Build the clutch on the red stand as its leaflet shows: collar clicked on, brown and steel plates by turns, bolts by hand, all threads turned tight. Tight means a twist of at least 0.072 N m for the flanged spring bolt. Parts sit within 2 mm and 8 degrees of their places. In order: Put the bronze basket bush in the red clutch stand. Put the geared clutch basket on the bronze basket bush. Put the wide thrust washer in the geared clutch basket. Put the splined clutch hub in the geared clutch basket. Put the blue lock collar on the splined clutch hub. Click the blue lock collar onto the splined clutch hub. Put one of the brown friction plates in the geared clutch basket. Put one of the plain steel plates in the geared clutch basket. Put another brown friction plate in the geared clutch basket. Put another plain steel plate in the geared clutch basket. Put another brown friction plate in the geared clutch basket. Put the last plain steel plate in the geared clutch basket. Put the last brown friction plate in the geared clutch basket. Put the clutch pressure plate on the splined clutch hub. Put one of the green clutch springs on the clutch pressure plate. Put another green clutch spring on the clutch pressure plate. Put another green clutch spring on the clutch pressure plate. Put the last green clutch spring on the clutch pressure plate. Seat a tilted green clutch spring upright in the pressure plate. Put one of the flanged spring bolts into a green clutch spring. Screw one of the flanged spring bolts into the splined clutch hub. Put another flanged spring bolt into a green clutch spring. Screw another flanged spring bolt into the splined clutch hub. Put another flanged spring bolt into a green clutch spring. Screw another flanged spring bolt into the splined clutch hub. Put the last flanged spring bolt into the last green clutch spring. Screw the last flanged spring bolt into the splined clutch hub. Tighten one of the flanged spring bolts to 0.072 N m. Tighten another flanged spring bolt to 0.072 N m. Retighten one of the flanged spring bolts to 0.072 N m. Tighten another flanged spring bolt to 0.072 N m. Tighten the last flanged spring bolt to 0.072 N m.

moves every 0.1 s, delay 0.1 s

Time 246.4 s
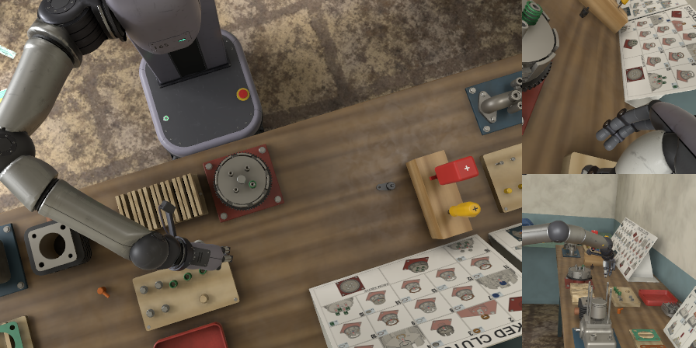C583 R471757235500600500597500475026t512520604i520559605m506559605r492534555e391693282

R489504482
hold
hold
hold
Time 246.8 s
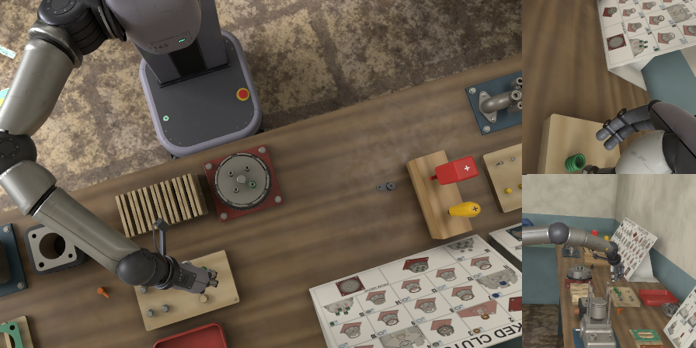C583 R465759226501600500592499461026t512520604i520559605m506559605r492534555e391695281

R501511501
R501522501
R500526501
R500521500
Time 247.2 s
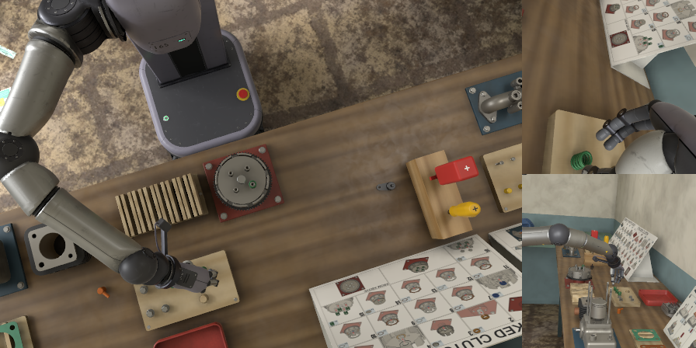C583 R466764226500600500592500462026t512520604i520559605m506559605r492534555e391696281

R500512500500500501500
R501505501
hold
Rt500504500i500496500m500496500
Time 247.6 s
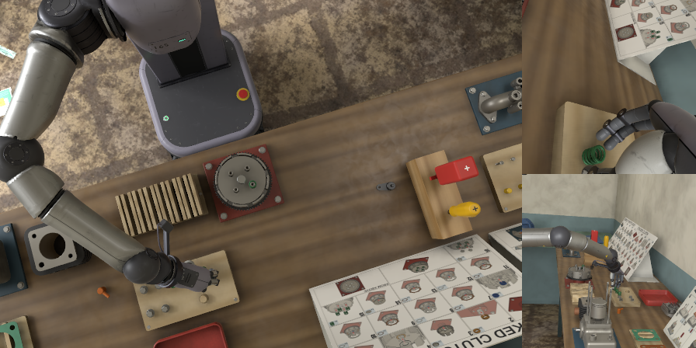C583 R465768225500600500592500462026t512520604i520559605m506559605r492534555e393698280

Ri500495500m500495500
Rt500504500i500495500m500495500
Rt500504500i500495500m500495500
Ri500495500m500495500
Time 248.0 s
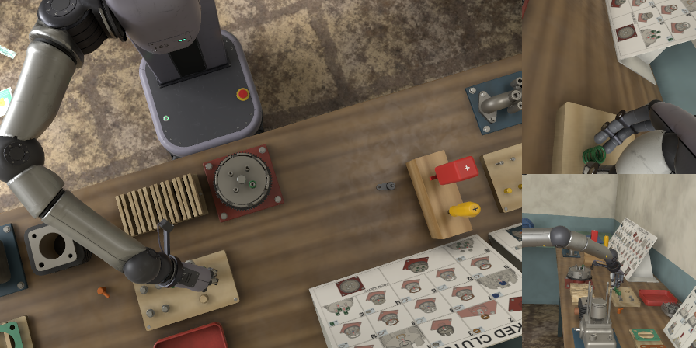C583 R465768225500600500592500462018t513523604i520554605m506554605r492534555e393698280

Rt500503500i500495500m500495500
Rt500503500i500494500m500494500
Rt500499500i500494500m500499500
Ri500494500
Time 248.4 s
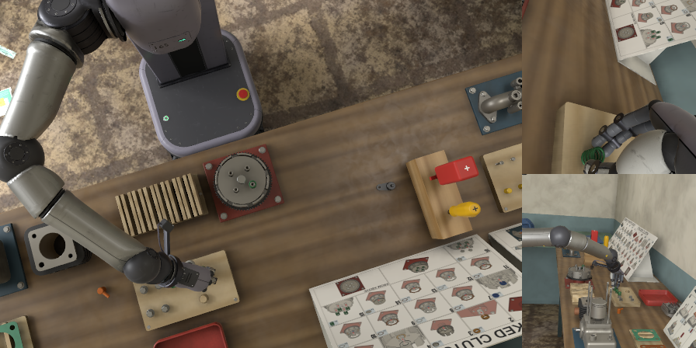C583 R465768225500600500592500462011t513525605i521548606m506550606r492534555e393698280

Rt500505499i499498499m499497498
Rt501509498m499495498r500500498
Rt501507499i499501499m500497499
Rt501506499i499499499m500497499r500500498
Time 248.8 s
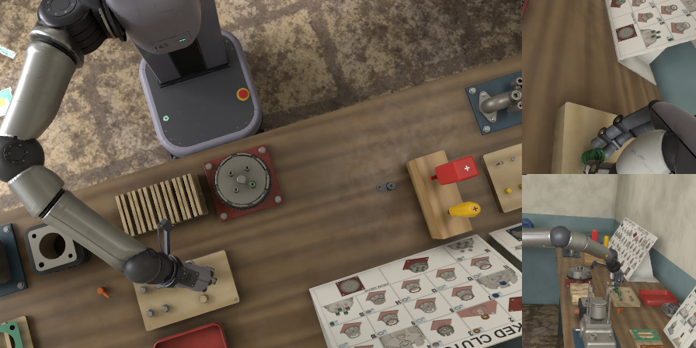C583 R465768225500600500592500462010t513525604i520547606m505549605r492534554e393698280

Ri499497499r500500498
Rt500506499r500500498
hold
Rr500501498
Rt500506498m500496499
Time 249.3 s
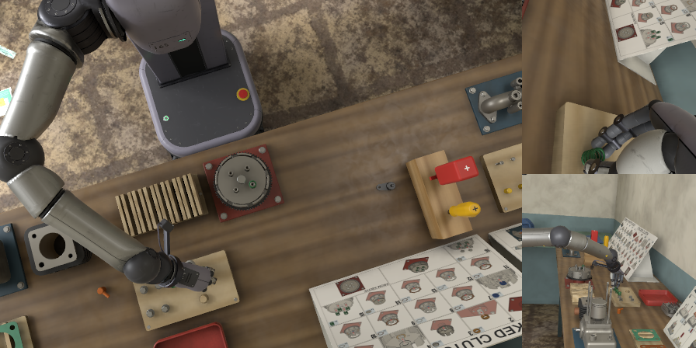C583 R465768225500600500592500462010t513526605i520547606m505549606r492534551e393698280

hold
R502490505
R506474513e493486505
R512461525500501500500e492473509
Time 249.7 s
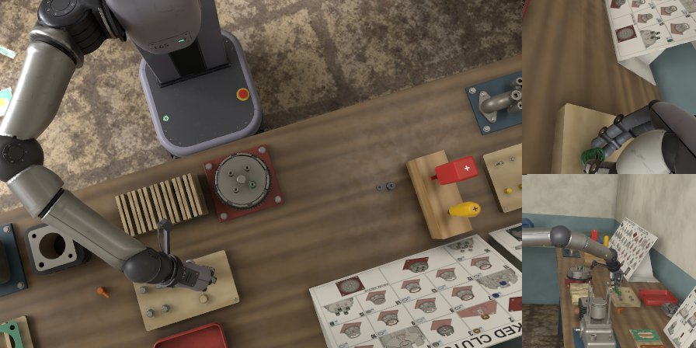C583 R466767226500600500592500462010t513526604i520547606m505549606r492535550e393698280

R518459539500502500500
R523467551500503500500t500507498m500496498
R527478559500503500500t500508498r500500499
R528484562500503500500i499496499m500495498
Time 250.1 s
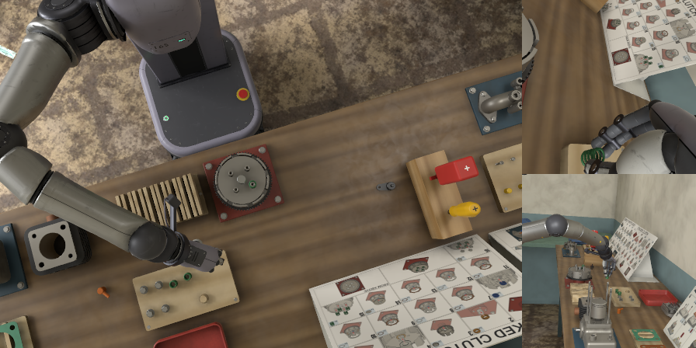C583 R472754239500600499591500459010t513526604i520547606m505549606r492535550e391687284

R528484562501503500500
R527481561501503500500r500500499e529450527
R527479561501504500500e532451533
R521482550
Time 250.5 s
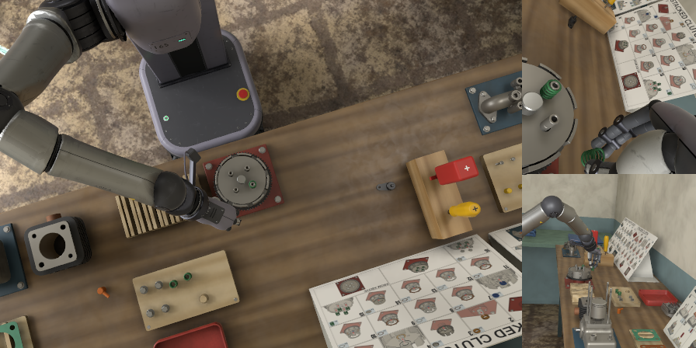C583 R481748260500600499590500456009t512526604i520547606m506549606r492535549e398669291

R513489531
hold
hold
hold
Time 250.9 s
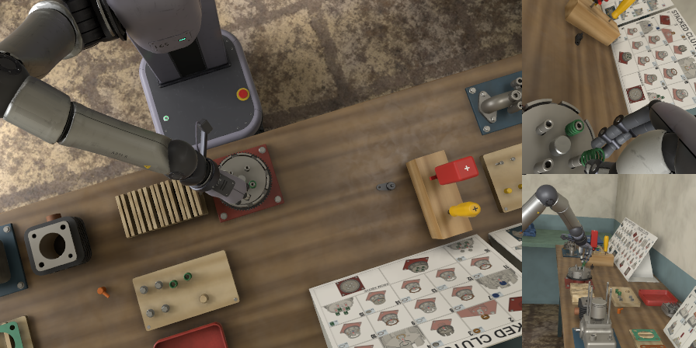C583 R485745271500600500589500454009t512526604i520547606m506549606r492535548e405659300

hold
R501502501
R501504501
R501505501
R501505501
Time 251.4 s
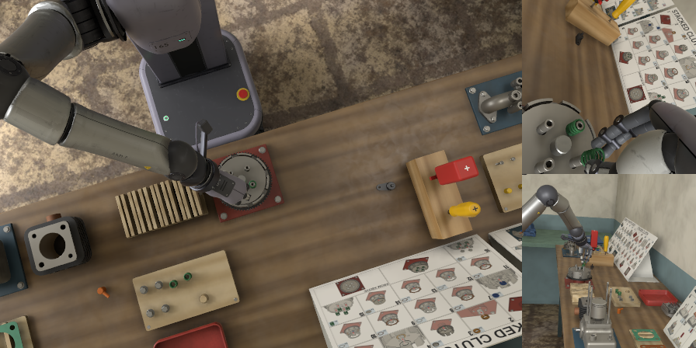C583 R485745271500600500589500454009t512526604i520547606m506549606r492535548e406659299

R501505501
R501504501
R501504500
R501504500
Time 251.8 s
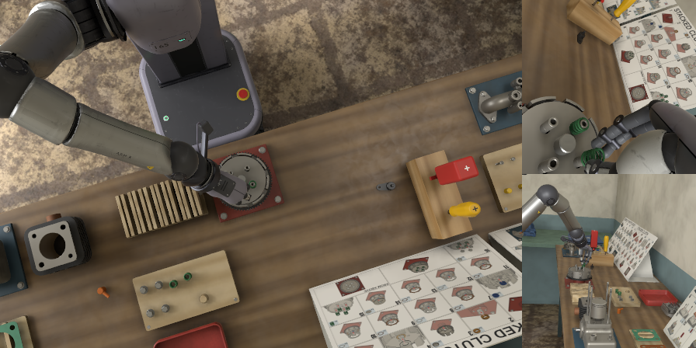C583 R485747271500600500589500454009t512526604i520547606m506549606r492535548e407659300

R500506500
R500509501
R501512501
R501513500
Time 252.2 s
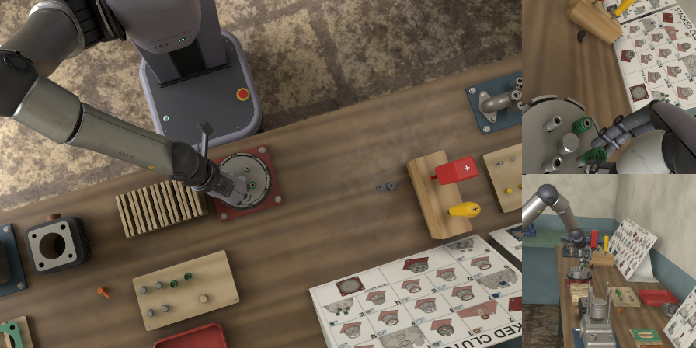C583 R485749271500600500589500454009t512525604i520547606m506548606r492535548e409658300

R501510501
hold
hold
R500501500i500497499
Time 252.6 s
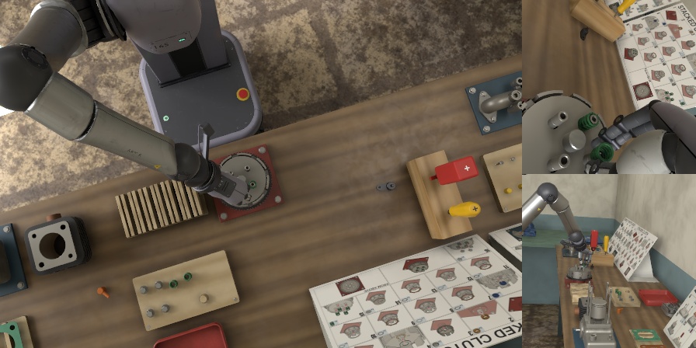C583 R485752271500600500589500454007t512527604i520547606m505547605r492535548e414657302

Rt501507499
hold
Rt501503499i499498499m500499499
Rt500500499i499500500m500499500
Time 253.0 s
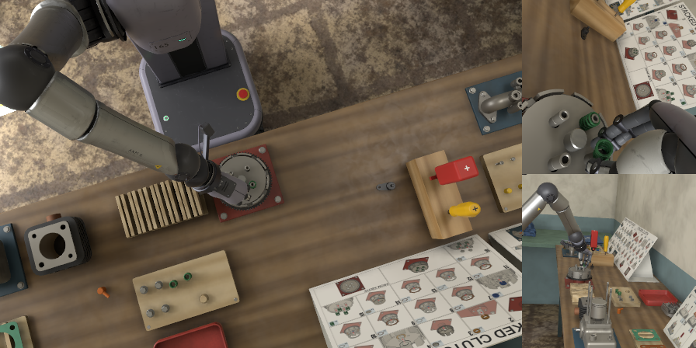C583 R485752271500600500589500454007t512527604i520547606m505547605r492535548e415657302

Rt500498500i499501500m500502500
Rt500497500i500503500m500503500
Rt500496500i500504500m500504500
Rt500494500i500510500m500509500r500499502
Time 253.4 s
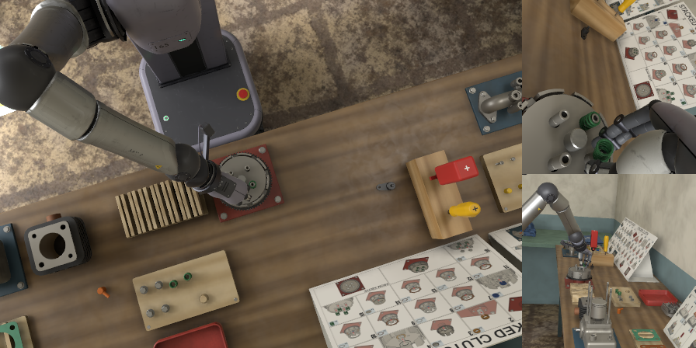C583 R485752271500600500589500454011t512525604i520549606m506549605r492535548e415657302

Ri500508500r500499504
Rt500499500r500499505
Rm500502500r500500504
Rr500500503
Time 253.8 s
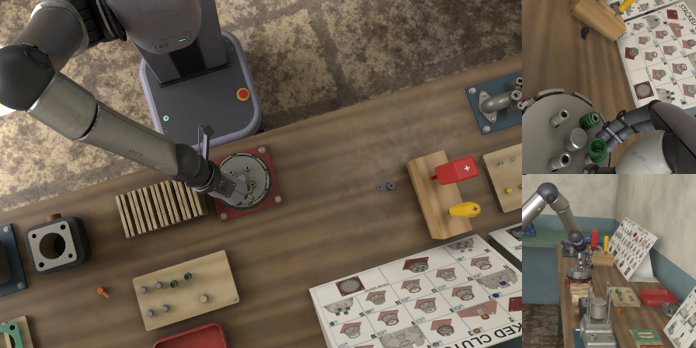C583 R485752271500600500589500454024t512520604i520557606m506557605r492534552e415657302

R501494500
R501484500
R494482490t500499500i500501499m500501500r500500501
R483492473500499500500
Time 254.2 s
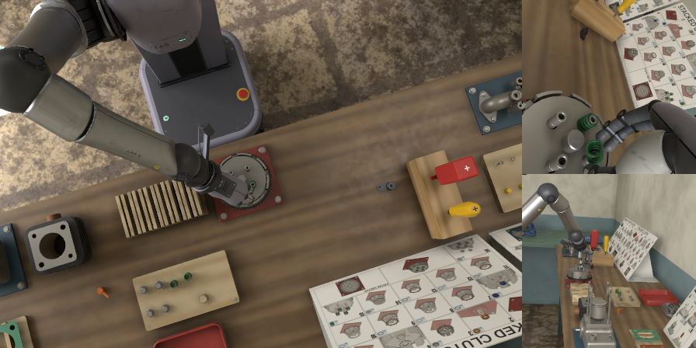C583 R485750271500600500589500454023t512521604i520558606m506557605r492534555e412658301

R473504457500498500500i500501500
R468512447500497500500
R466514445500497500500
R466515445500497500500
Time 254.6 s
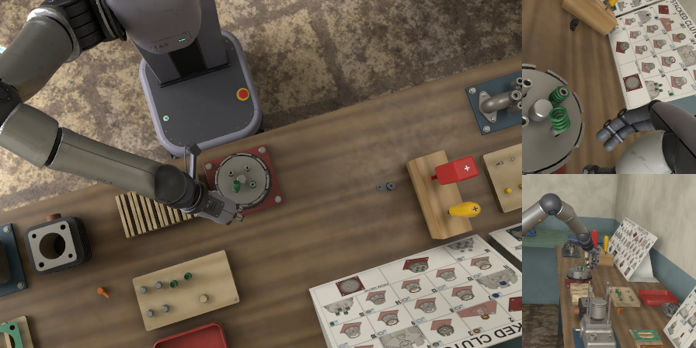C583 R478750258500600500590500456025t512521604i520559605m506558605r492534555e397669292

R466514446499497501500
R466514445499497501500
R466514445499497500500
R466515445500497500500
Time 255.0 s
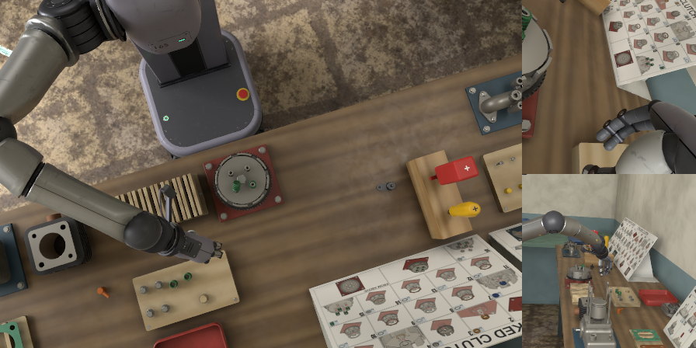C583 R467755239500600500591500459025t512520604i520559606m506558605r492534555e387685285

R472512456
R483507474
hold
hold
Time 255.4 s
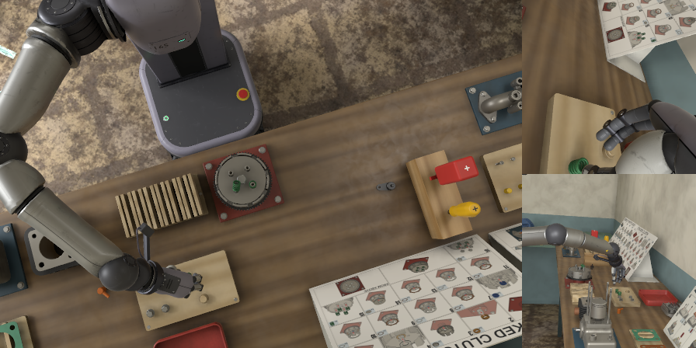C583 R457759223500600501592500461025t512520604i520559606m506558605r492534555e387696282

R501499501499500500500
hold
R501501501
R501511500
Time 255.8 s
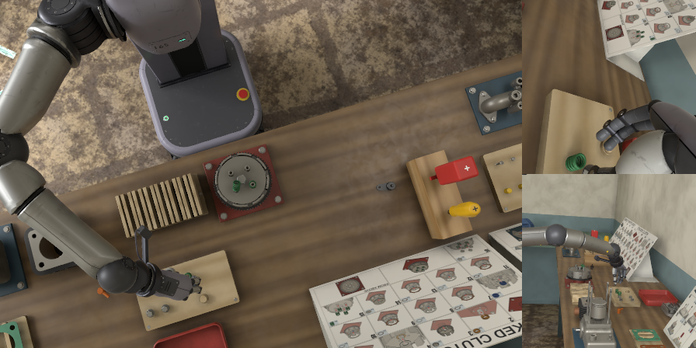C583 R457760222500600500592500462025t512520604i520559606m506558605r492534555e387696282

R501521500
R500524500
R500520500e500513498
R500512501
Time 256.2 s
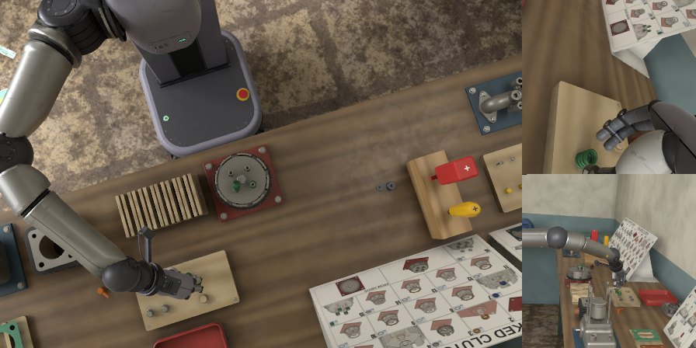C583 R457766222500600500592500462025t512520604i520559606m506558605r492534555e388698281

hold
hold
Rt500504500i500495500m500496500
Ri500494500m500495500
Rt500504500i500494500m500495500
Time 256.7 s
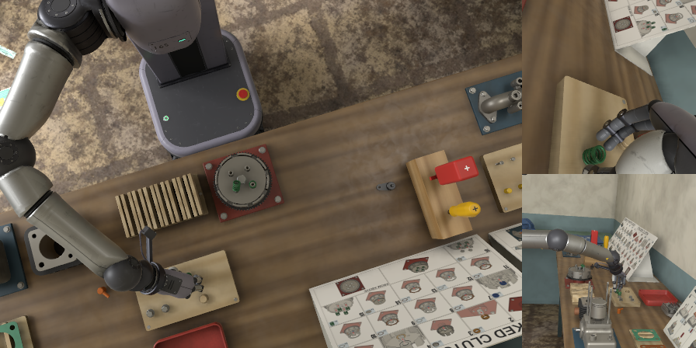C583 R457768222500600500592500462024t512521604i520558606m506558605r492534555e387701281

Rt500504500i500494500m500495500
Ri500494500m500495500
Rt500504500i500494500m500495500
Rt500499500i500493500
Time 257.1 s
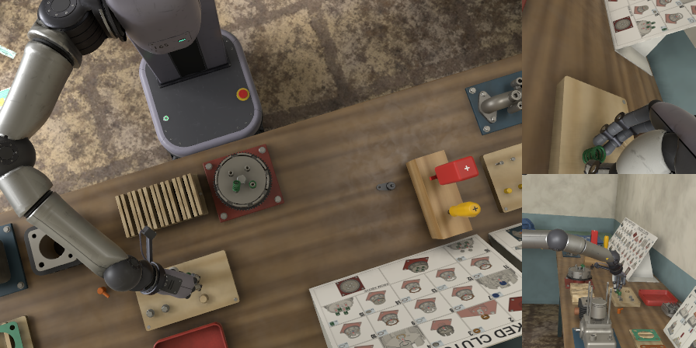C583 R457768222500600500592500462013t512525604i520551606m506552605r492534555e387701281

Rt501503499i500498499m500499499
Rt501508498i499497498m499497498r500500498
Ri499499498
Rt501510498i499498499m500496499r500500497
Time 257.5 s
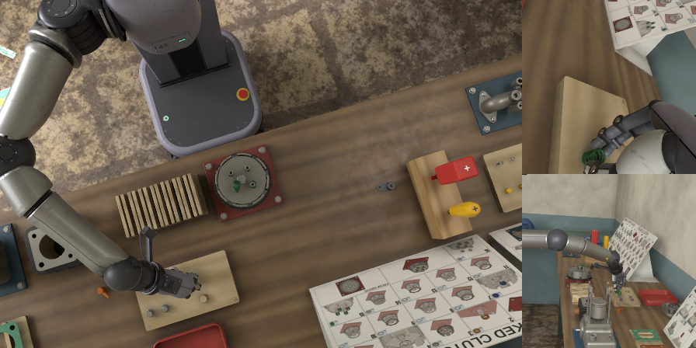C583 R457768222500600500592500462011t512525604i520547606m506550605r492534555e387701281

Rt501508498i499497499
Rr500500498
Rt500507498i499496499r500500498
hold
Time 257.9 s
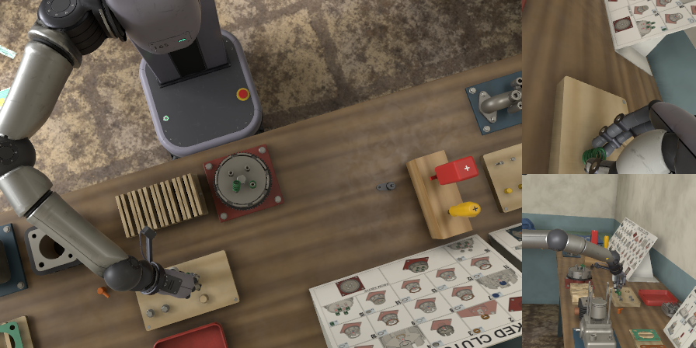C583 R457768222500600500592500462010t513527604i520548605m506550606r492534552e387701281

Rm499495498r500500498
hold
R503489504
R506471510i500496499r500501498
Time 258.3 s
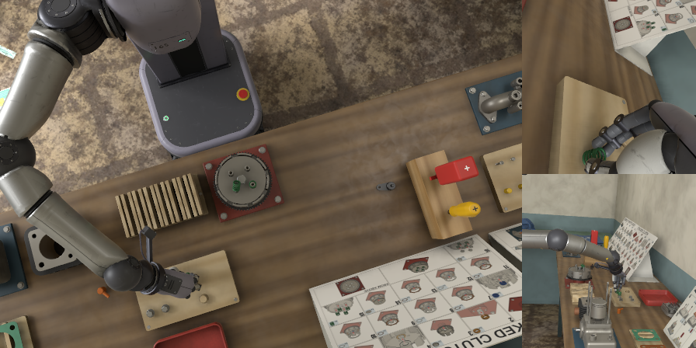C583 R457768222500600500592500462009t513527604i520548606m505550606r492534550e387701281

R512456520
R517449530499501500500
R523451540
R527457546500502500500e497463515
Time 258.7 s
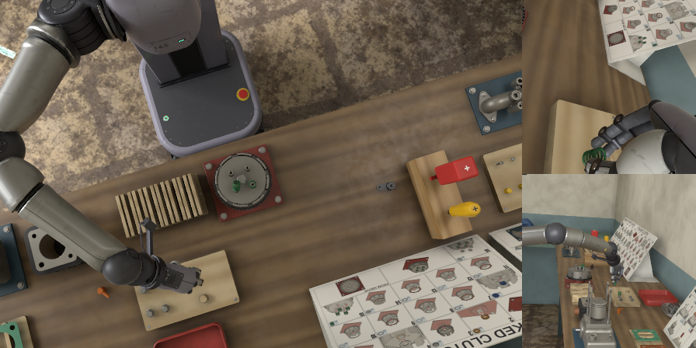C583 R460756227500600500592500461009t513527604i520548606m505550606r492535548e386692283

R530467551501502500500e503465514
R533480555501502500500e509465513
R534490559500502500500e517463514
R536496560500503500500e526461515
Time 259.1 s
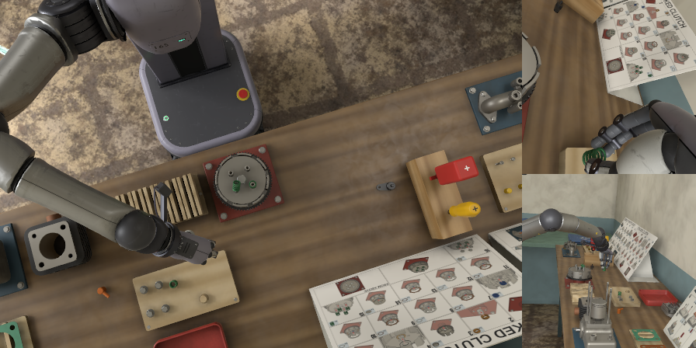C583 R469744244500600499591500459009t513527604i520547606m505550606r492535548e386680288

R536499561
R536501561501503500500
R535503561
R535504560501503500500e560457539
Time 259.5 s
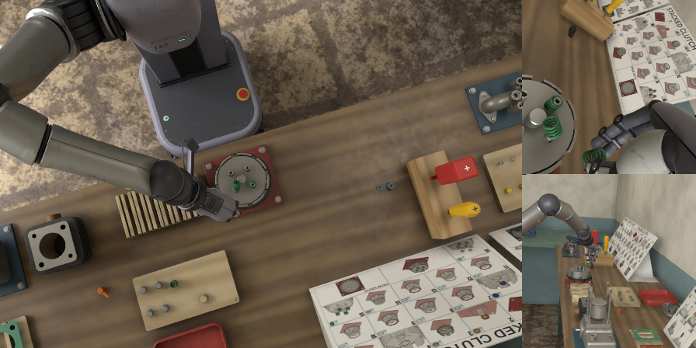C583 R481743265500600499590499456009t513527604i520547606m505550606r492535548e397665295

R528504550e553467538
R517504531
hold
hold
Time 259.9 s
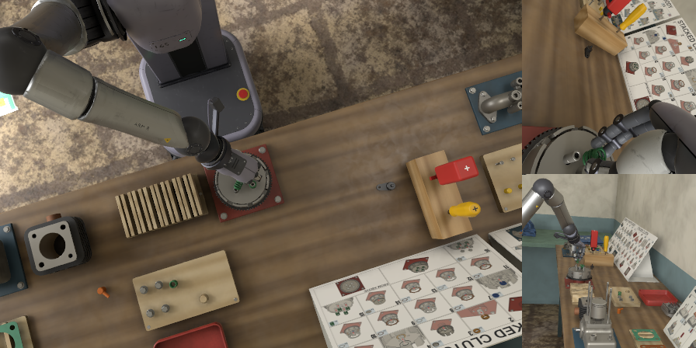C583 R491745282500600499589500454009t513527604i520547606m505550606r492535548e415653307

hold
hold
R501501500
R501503499
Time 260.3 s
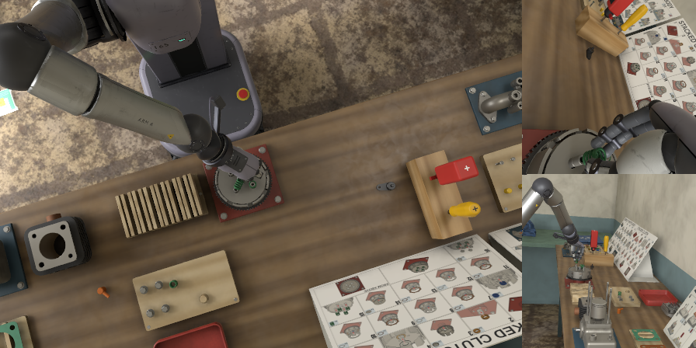C583 R491745283500600500589500454009t513527604i520547606m505550606r492535548e416653308

R501504498t499507498i499497499
R502505498
R502505499e505502498
R501505500e502503496
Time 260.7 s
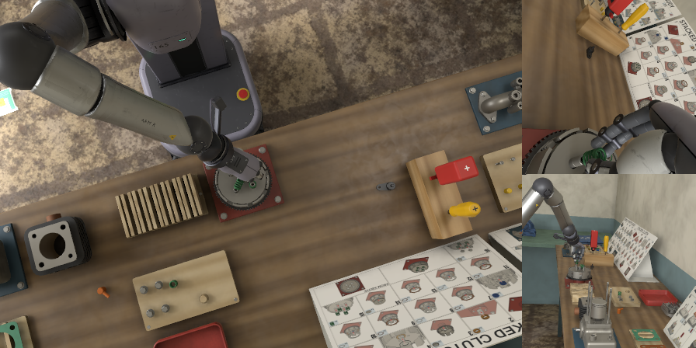C583 R491746282500600500589500454009t512527604i520547606m505550606r492535548e417653308

R501504500e498504494
R500504500e498504493
R500505501
R500508501
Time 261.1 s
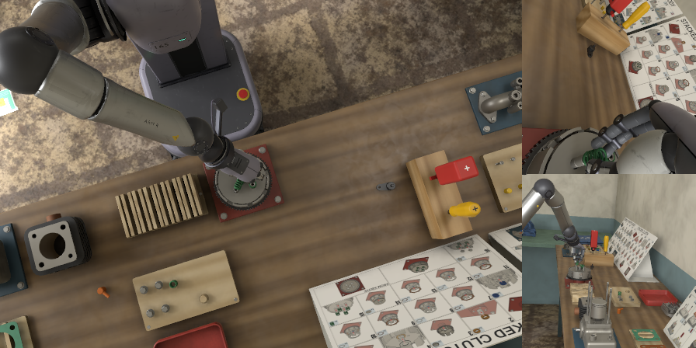C583 R492748282500600500589499454009t511527604i520547606m505550606r492535548e418654307

R500511501
R501512500e501509490
R500509499e501506493
Re501504496
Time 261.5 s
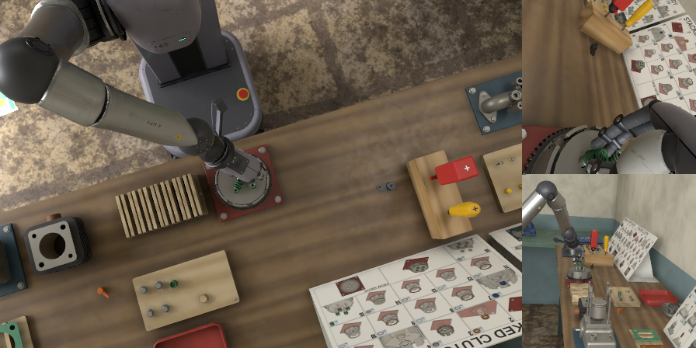C583 R492751282500600500589500454009t511527604i520547605m505550606r492535548e417656304

hold
hold
hold
Rt500504499i500499500m500497499
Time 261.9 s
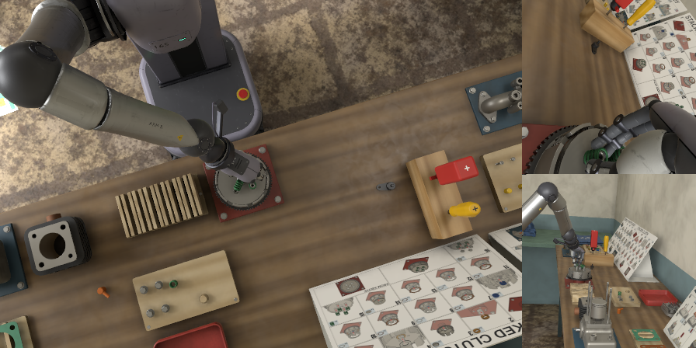C583 R492752282500600500589500454009t512526604i520547605m505550606r492535548e418657303

Rt500499500i500499500m500499500
Rt500498500i500501500m500502500
Rt500497500i500503500m500503500
Rt500497500i500505500m500505500
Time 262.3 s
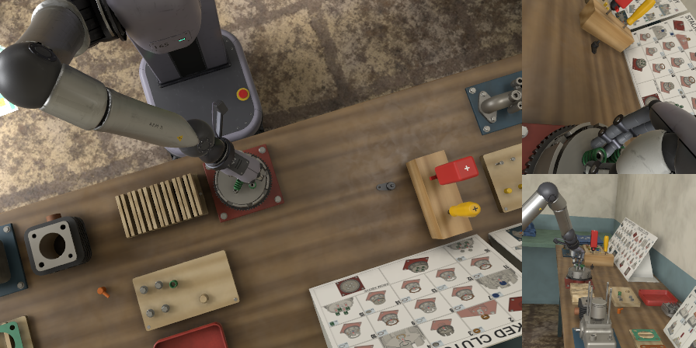C583 R492752282500600500589500454012t512524605i520548606m505550606r492535548e418657303

Rt500495500i500510500m500506500r500499502
Rt500497500i500508500r500499504
Rt501500500r500499505
Rr500500505
